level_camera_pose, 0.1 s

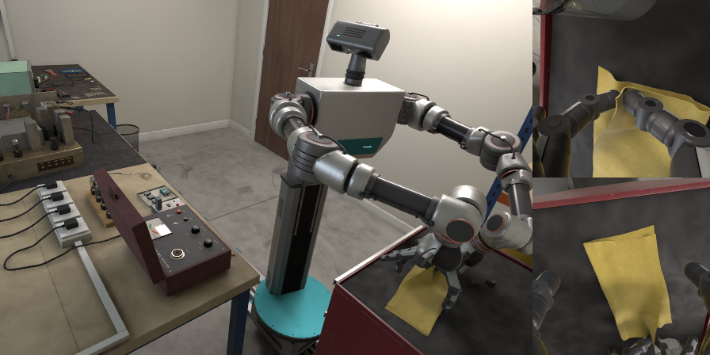R 445 586 603, -3 100 3, -61 -4 79, 110, tips 0 -65 145, 23 102 129, 0 63 146, -23 99 132. L 595 676 786, -30 88 36, 70 46 -54, 0, tips 0 10 144, 23 -77 145, 0 -7 144, -23 -78 145. Base. Camera 1682, 6 48 87, 99 -11 0
R611647401497600503439496579110t500500500i500500500m500500500r500500500 L649669446470588536570546446000t500500500i500500500m500500500r500500500 B500500500

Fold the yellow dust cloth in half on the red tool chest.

Rr500504496 L649667446473590534571542443000t500493497m500508496
